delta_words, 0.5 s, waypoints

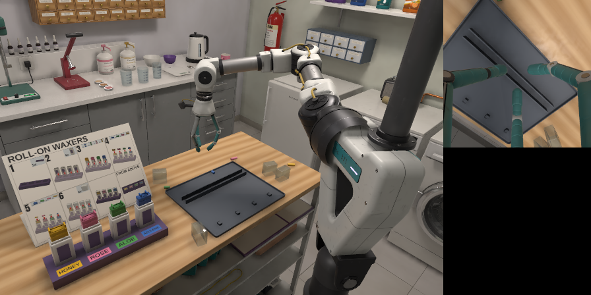R -40 628 1099, -1 100 -1, 55 1 84, 34, tips 0 -23 199, 20 12 200, -21 12 200. Base. Camera 811, 3 49 87, 100 -6 0

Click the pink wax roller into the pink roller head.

R right 85 down 46 away 127 ccw 37 close 1t500500500i500500501m500500501 B500500500
